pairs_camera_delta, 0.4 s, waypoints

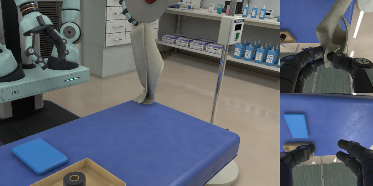R -316 -117 1036, 38 92 11, 65 -36 67, 49, tips 0 -37 177, 15 35 178, -15 35 178. L -1 -324 1273, 30 93 -22, 73 -7 68, 3, tips 0 12 175, 15 -13 176, -15 -13 177. Camera 569, 7 -93 -36

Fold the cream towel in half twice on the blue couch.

R: position x=-16 y=+73 z=-23 rotation rx=+2.9 ry=-0.5 rz=+5.0 grip=+1 thumb thumb_x=+0 thumb_y=+0 thumb_z=+0 index index_x=+0 index_y=+0 index_z=+0 middle middle_x=+0 middle_y=+1 middle_z=+0 | L: position x=+20 y=-27 z=-18 rotation rx=-1.6 ry=+1.0 rz=-0.4 grip=-3 thumb thumb_x=+0 thumb_y=-23 thumb_z=-12 index index_x=+0 index_y=+17 index_z=-8 middle middle_x=+0 middle_y=+20 middle_z=-9
